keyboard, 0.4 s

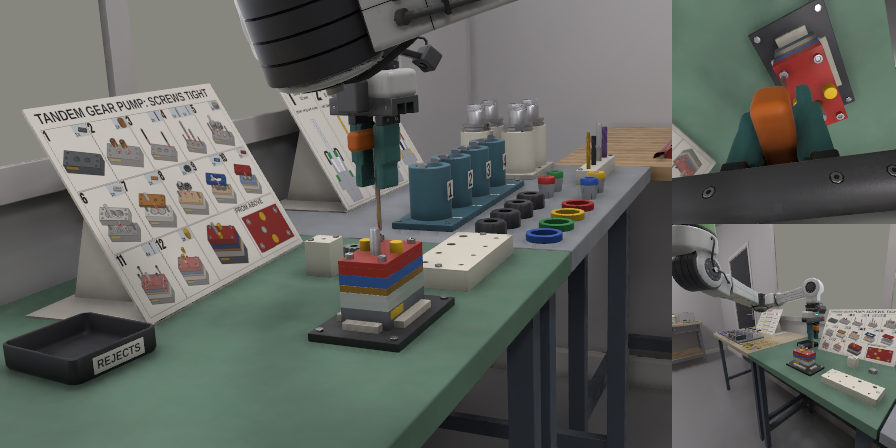R 38 165 1002, 0 100 0, 73 0 -68, 21. Base. Camera 1169, -1 21 98, 100 6 0

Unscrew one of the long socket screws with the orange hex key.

> r4 e49 x21
